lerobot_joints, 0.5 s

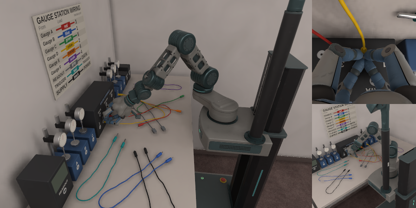R joints 52 -92 32 112 26 -5 -15, 653 85 922, 74 4 -68, 44 73 52, 6, tips 0 -16 155, 14 0 155, 0 9 152, -8 0 152. Torso joints 590. Base. Camera 287 956 1566, 11 -85 -52, -99 -13 0
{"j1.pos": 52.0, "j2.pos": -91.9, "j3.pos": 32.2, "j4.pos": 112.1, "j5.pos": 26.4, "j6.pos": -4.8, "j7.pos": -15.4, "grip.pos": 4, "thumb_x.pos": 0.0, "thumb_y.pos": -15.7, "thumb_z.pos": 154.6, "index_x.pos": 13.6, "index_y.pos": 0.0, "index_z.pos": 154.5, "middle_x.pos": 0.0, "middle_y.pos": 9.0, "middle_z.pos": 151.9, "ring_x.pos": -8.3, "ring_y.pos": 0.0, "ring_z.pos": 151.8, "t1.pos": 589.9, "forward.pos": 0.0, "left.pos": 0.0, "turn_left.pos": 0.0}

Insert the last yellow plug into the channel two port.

{"j1.pos": 52.8, "j2.pos": -94.7, "j3.pos": 34.6, "j4.pos": 113.8, "j5.pos": 31.5, "j6.pos": -12.9, "j7.pos": -11.4, "grip.pos": 0, "thumb_x.pos": 0.0, "thumb_y.pos": 3.4, "thumb_z.pos": 142.6, "index_x.pos": -15.4, "index_y.pos": 0.0, "index_z.pos": 133.5, "middle_x.pos": 0.0, "middle_y.pos": -13.8, "middle_z.pos": 135.1, "ring_x.pos": 14.4, "ring_y.pos": 0.0, "ring_z.pos": 135.1, "t1.pos": 590.0, "forward.pos": 0.0, "left.pos": 0.0, "turn_left.pos": 0.0}
